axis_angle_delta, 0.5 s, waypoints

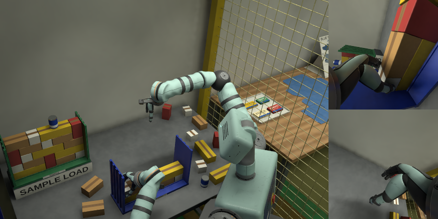R 548 -218 277, 5 10 -99, 57 -82 -5, 62, tips 13 2 105, 18 76 105, 3 77 106. L 517 63 80, 37 31 -88, -80 59 -12, 47, tips 13 -8 105, 18 -68 105, 3 -68 105. Base. Camera 11 903 1188, 31 -75 -58, -91 -42 5

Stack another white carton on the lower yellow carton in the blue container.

right position: 0.0 0.0 0.0; gripper: 6.3; thumb: 0.0 -0.1 0.0; index: 0.0 0.0 0.0; middle: 0.0 0.0 0.0
left position: 0.0 0.0 0.0; gripper: 6.2; thumb: 0.0 0.8 0.0; index: 0.0 -0.9 0.0; middle: 0.0 -0.9 0.0
